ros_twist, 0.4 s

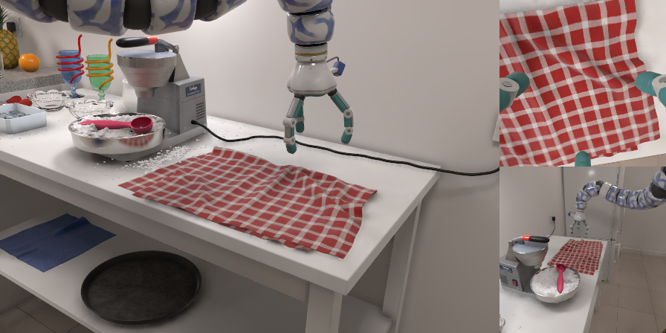R 659 -518 136, 10 -6 -99, -64 -77 -2, 110, tips 0 -63 146, 55 31 146, -55 32 146. Camera -137 -893 406, 78 51 -36, 56 -83 3

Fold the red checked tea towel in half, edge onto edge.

twist: {linear: {x: 0.026, y: 0.195, z: -0.087}, angular: {x: 0.03, y: 0.09, z: 0.66}}
gripper: {position: 0.110}
thumb: {thumb_x: 0.000, thumb_y: 0.000, thumb_z: 0.000}
index: {index_x: 0.000, index_y: 0.000, index_z: 0.000}
middle: {middle_x: 0.000, middle_y: 0.000, middle_z: 0.000}
